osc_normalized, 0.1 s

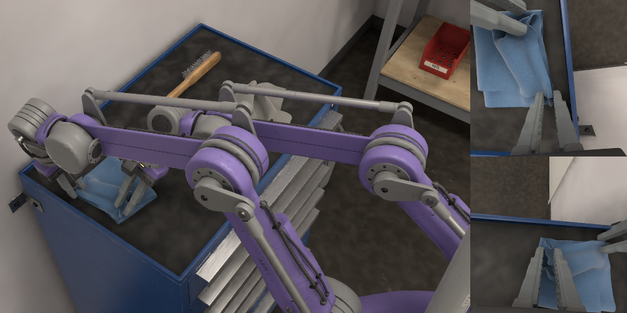R 321 499 987, -15 48 -86, 75 63 22, 16. L 388 599 980, 9 -13 -99, -66 74 -16, 15. Camera -391 416 1974, 63 -13 -77, -18 -98 2

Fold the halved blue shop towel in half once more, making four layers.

[0.001, 0.000, 0.005, 0.000, 0.000, 0.000, 0.60, 0.000, 0.000, 0.000, 0.000, 0.000, 0.000, 0.55]
